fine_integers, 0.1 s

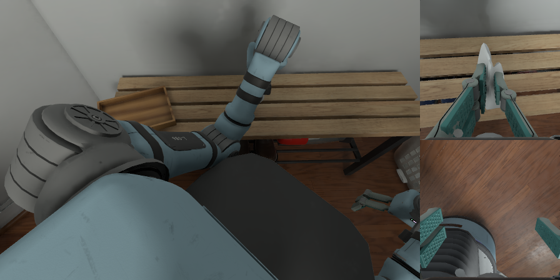R 455 -212 490, 0 0 -100, 0 -100 0, 120. L 518 277 669, 50 36 -79, 64 -76 7, 10. Camera 82 47 1078, 36 35 -86, 69 -72 -1
45451,-21184,48975,31401,-2,-38,11995,51785,27735,66852,-26431,-10008,-9382,951

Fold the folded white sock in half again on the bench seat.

45448,-21167,48982,31407,0,-19,11999,51465,28008,66411,-26551,-10046,-9247,557
